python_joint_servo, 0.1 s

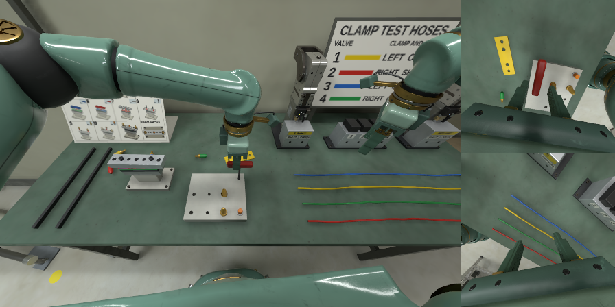R joints 110 79 -92 114 -126 122 -50, 401 -405 201, 0 -1 -100, 69 -72 0, 61. L joints 113 1 -107 91 131 -88 14, 424 -51 138, 0 1 -100, -99 12 0, 40. Torso joints 321. Base. Camera 149 -8 502, 63 -6 -77, -10 -100 0
right.servo_j([1.917, 1.387, -1.612, 1.996, -2.201, 2.122, -0.880])
right.gripper.move(0.061)
left.servo_j([1.965, 0.026, -1.875, 1.592, 2.282, -1.533, 0.241])
left.gripper.move(0.040)
torso.move(0.321)
base.move(0.000, 0.000, 0.000)

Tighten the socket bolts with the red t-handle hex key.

right.servo_j([1.917, 1.387, -1.611, 1.995, -2.200, 2.121, -0.880])
left.servo_j([1.965, 0.018, -1.875, 1.588, 2.276, -1.520, 0.267])
